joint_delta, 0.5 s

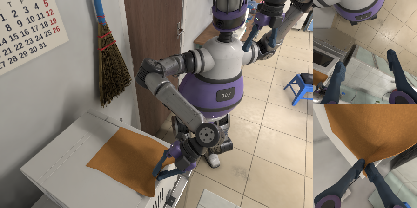R joints -58 142 51 71 -106 100 -126, 590 -508 1155, 1 -75 -66, 55 55 -62, 2. L joints 158 2 -106 70 -23 104 -113, 308 -27 1382, 0 0 -100, 0 100 0, 100. Torso joints 254. Camera 877 -571 1738, -71 16 -69, 25 97 -3

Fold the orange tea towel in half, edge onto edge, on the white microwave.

R563430495561525458535498 L500500500500500500500500
